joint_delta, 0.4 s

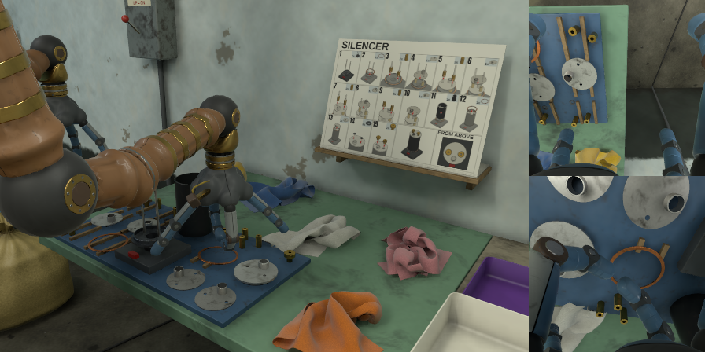R joints 27 8 -42 91 6 -97 -45, 583 -159 68, 0 0 -100, 51 86 0, 12, tips 0 -17 161, 142 0 161, 0 14 160, -142 0 161. L joints -16 1 28 112 0 -112 -58, 517 331 169, 0 0 -100, -70 72 0, 195, tips 0 110 179, 110 0 179, 0 -110 179, -110 0 179. Torso joints 621. Base. Camera -64 -776 540, 74 58 -33, 61 -79 0

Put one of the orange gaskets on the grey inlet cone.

R493502501448501550501506t500499502i504500497m500505503r496500497 B500500500
